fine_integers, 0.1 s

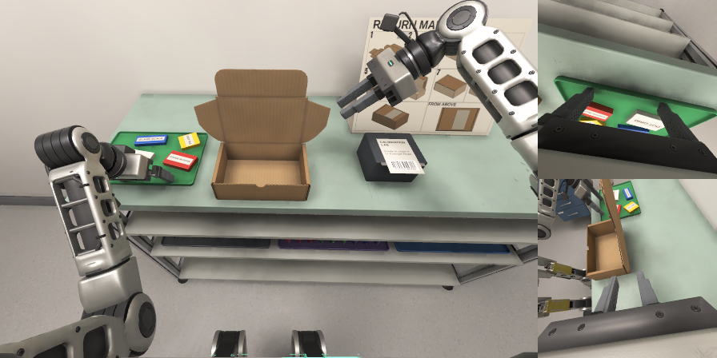R 533 -169 172, 2 71 -71, 100 -3 0, 32. L 455 308 21, 44 -2 -90, 3 100 0, 110. Base. Head 0 52. Camera 115 0 444, 62 0 -78, 0 -100 0
53318,-16854,17168,-17846,-17372,-7385,3200,45513,30769,2127,362,26868,-135,11000,0,0,0,-17,9009

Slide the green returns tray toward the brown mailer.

53307,-16868,17172,-17852,-17374,-7385,3200,46115,30768,3928,354,26892,-137,11000,14,-13,-5,2,9000
